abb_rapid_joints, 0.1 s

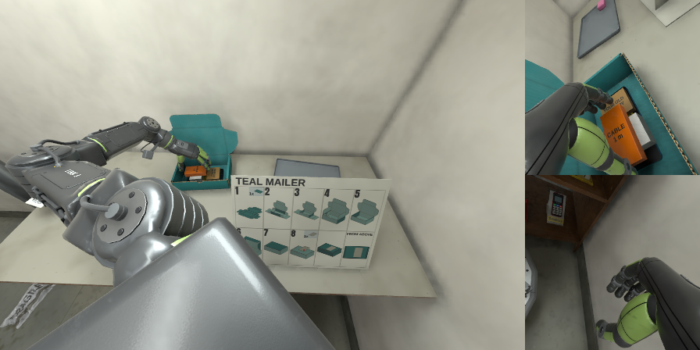R joints 7 61 -105 91 -64 -49 139, 114 -328 602, 0 0 -100, 98 19 0, 42, tips 15 18 124, 21 75 125, 4 75 125, -13 76 122, -27 78 109. L joints 108 117 -122 74 125 -66 -91, 198 637 892, 2 3 -100, -81 58 0, 96, tips 15 9 124, 21 -102 125, 4 -102 125, -13 -102 122, -27 -101 103. Torso joints 472. Base. Head 49 49. Camera 71 60 1438, 44 49 -75, 75 -66 0
T_ROB_R: MoveAbsJ [7.2,60.8,-104.8,90.6,-64.2,-48.9,138.6], vmax, fine, tool0;
T_ROB_R: g_MoveTo 41.7;
T_ROB_R: Set_thumb [15.0,18.2,123.9];
T_ROB_R: Set_index [20.9,74.8,125.3];
T_ROB_R: Set_middle [4.2,75.0,125.1];
T_ROB_R: Set_ring [-12.7,75.7,121.7];
T_ROB_R: Set_little [-27.4,77.5,109.4];
T_ROB_L: MoveAbsJ [108.2,117.3,-122.4,74.2,125.3,-66.1,-90.9], vmax, fine, tool0;
T_ROB_L: g_MoveTo 95.8;
T_ROB_L: Set_thumb [14.8,8.6,124.1];
T_ROB_L: Set_index [21.4,-102.2,125.2];
T_ROB_L: Set_middle [4.2,-102.3,125.5];
T_ROB_L: Set_ring [-12.8,-102.3,122.0];
T_ROB_L: Set_little [-27.5,-101.4,103.4];
Set_torso [472.1];
Set_base [0.0,0.0,0.0];
Set_head [48.6,48.7];

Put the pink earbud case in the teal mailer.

T_ROB_R: g_MoveTo 42.0;
T_ROB_R: Set_thumb [15.1,18.0,124.0];
T_ROB_R: Set_index [21.7,75.3,125.4];
T_ROB_R: Set_ring [-12.8,75.5,121.6];
T_ROB_R: Set_little [-27.2,78.3,109.3];
T_ROB_L: MoveAbsJ [106.4,118.4,-119.5,76.8,124.3,-66.5,-88.9], vmax, fine, tool0;
T_ROB_L: g_MoveTo 95.6;
T_ROB_L: Set_thumb [14.9,8.6,124.2];
T_ROB_L: Set_index [21.4,-102.1,125.2];
T_ROB_L: Set_middle [4.2,-102.1,125.5];
T_ROB_L: Set_ring [-12.8,-102.1,122.1];
T_ROB_L: Set_little [-27.4,-99.3,104.5];
Set_base [-0.1,0.1,0.0];
